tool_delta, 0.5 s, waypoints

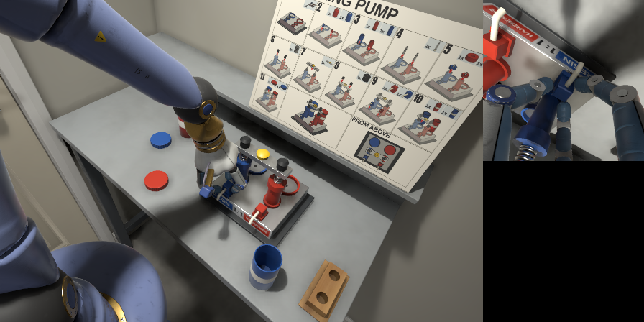R 8 510 405, 25 96 10, -78 14 61, 29, tips 0 -22 147, 20 12 147, -19 12 147. Base. Camera 589, 6 73 68, 100 -8 0

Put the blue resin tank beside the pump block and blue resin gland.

R514497471500500500499t500500500i500500500m500500500
